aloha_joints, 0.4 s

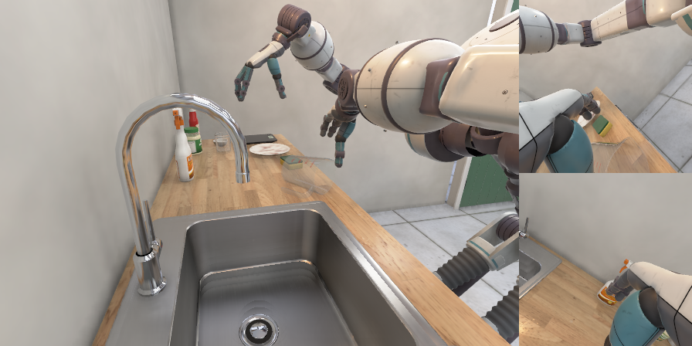R joints 164 69 -94 110 -90 88 -138, 664 -359 306, 0 0 -100, 100 0 0, 119, tips 21 -13 152, 30 130 154, 6 130 155. L joints 147 31 -93 126 108 -35 -9, 481 -179 154, 12 -27 -96, 20 95 -24, 119, tips 21 31 142, 30 -147 142, 5 -147 144. Torso joints 305. Camera 827 574 393, -14 -92 -36, -99 17 -3
[2.561, 0.547, -1.616, 2.198, 1.881, -0.603, -0.166, 1.00, 0.021, 0.031, 0.142, 0.030, -0.147, 0.142, 0.005, -0.147, 0.144, 2.860, 1.204, -1.636, 1.928, -1.572, 1.533, -2.417, 1.00, 0.021, -0.013, 0.152, 0.030, 0.130, 0.154, 0.006, 0.130, 0.155, 0.305]

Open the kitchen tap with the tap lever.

[2.523, 0.567, -1.592, 2.247, 1.823, -0.600, -0.420, 1.00, 0.021, 0.031, 0.142, 0.030, -0.147, 0.142, 0.005, -0.148, 0.143, 2.860, 1.204, -1.637, 1.929, -1.572, 1.533, -2.417, 1.00, 0.021, -0.013, 0.152, 0.030, 0.130, 0.154, 0.006, 0.130, 0.155, 0.305]
